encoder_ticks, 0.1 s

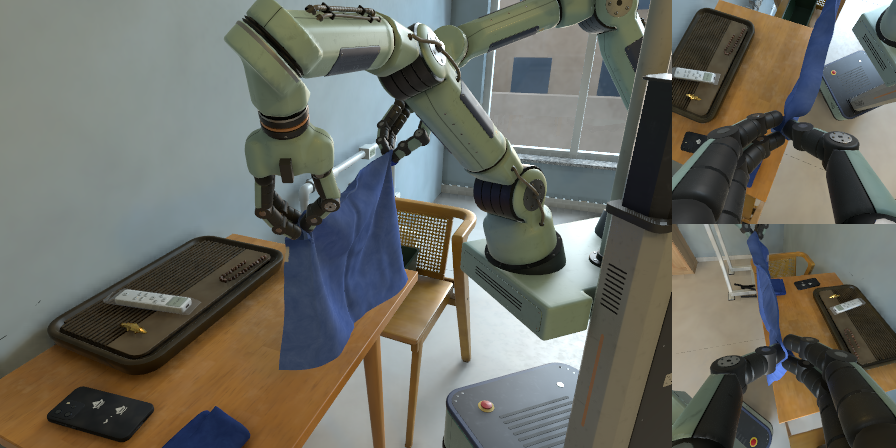R joints -67 42 7 86 21 50 9, 151 456 1096, -36 64 -68, 87 49 0, 0, tips 0 -9 178, 15 8 179, -15 8 179. L joints 106 21 -35 55 -27 155 -126, -124 729 1094, 41 -14 -90, -35 -94 -1, 0, tips 0 9 177, 15 -11 178, -15 -9 178. Torso joints 399. Camera -782 872 1384, 87 -26 -41, -30 -95 -4
1282,2523,2122,3024,2288,2620,2154,0,0,-9,178,15,8,179,-15,8,179,3256,2287,1649,2673,1746,3807,611,0,0,9,177,15,-11,178,-15,-9,178,399

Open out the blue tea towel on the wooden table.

1262,2501,2120,3054,2284,2614,2174,0,0,4,172,15,-3,174,-15,-3,174,3349,2308,1726,2634,1661,3895,527,0,0,0,173,15,-4,176,-15,-1,175,399
